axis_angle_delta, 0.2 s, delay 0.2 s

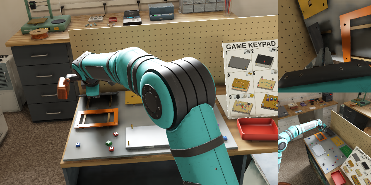R 1036 35 819, 52 -22 -83, -76 32 -56, 6. Base. Camera -30 287 1412, 81 -34 -49, -42 -91 -6

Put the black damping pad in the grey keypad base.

position: 0.9 -0.4 2.9; rotation: 0.41 0.91 0.00 4.9; gripper: 0.7
base: 0.0 0.0 0.0
